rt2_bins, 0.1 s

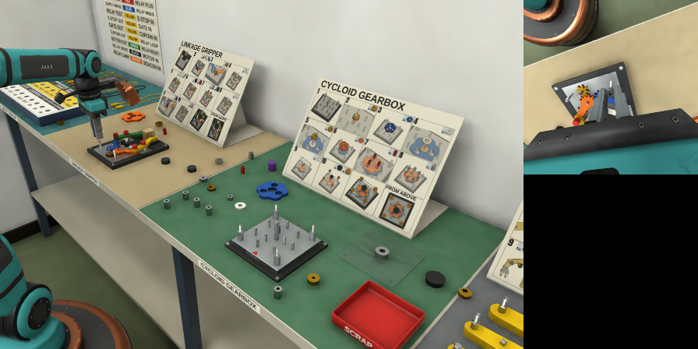R 526 106 917, 0 0 -100, 40 92 0, 14. Base. Camera -370 -927 1498, 77 39 -50, 45 -89 0

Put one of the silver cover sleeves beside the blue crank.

0 128 128 126 128 128 128 255 128 128 128
